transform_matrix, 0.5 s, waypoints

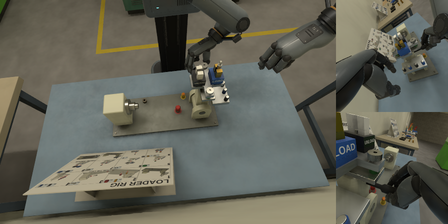R 465 53 181, 45 -13 -88, 0 -99 14, 13, tips 16 31 123, 25 62 125, 6 58 124, -13 41 58. L 591 242 344, 0 0 -100, -26 97 0, 19, tips 16 -22 124, 26 -71 125, 6 -44 75, -13 -40 66. Base. Camera 882 -74 752, -40 -1 -92, 10 99 -5
right matrix: 0.893 -0.002 0.449 0.465 0.062 -0.990 -0.128 0.053 0.445 0.142 -0.884 0.181; gripper: 0.013; thumb: 0.016 0.031 0.123; index: 0.025 0.062 0.125; middle: 0.006 0.058 0.124; ring: -0.013 0.041 0.058
left matrix: -0.965 -0.261 -0.001 0.591 -0.261 0.965 0.000 0.242 0.001 0.000 -1.000 0.344; gripper: 0.019; thumb: 0.016 -0.022 0.124; index: 0.026 -0.071 0.125; middle: 0.006 -0.044 0.075; ring: -0.013 -0.040 0.066
base: 0.000 0.000 0.000

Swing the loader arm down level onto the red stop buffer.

right matrix: 0.892 -0.002 0.452 0.465 0.030 -0.997 -0.065 0.048 0.451 0.072 -0.890 0.181; gripper: 0.000; thumb: 0.021 0.063 0.108; index: 0.023 0.041 0.117; middle: 0.006 0.041 0.115; ring: -0.013 0.042 0.056
left matrix: -0.965 -0.261 -0.001 0.590 -0.261 0.965 0.000 0.243 0.001 0.000 -1.000 0.344; index: 0.025 -0.071 0.125; ring: -0.013 -0.040 0.067
base: 0.000 0.000 0.001
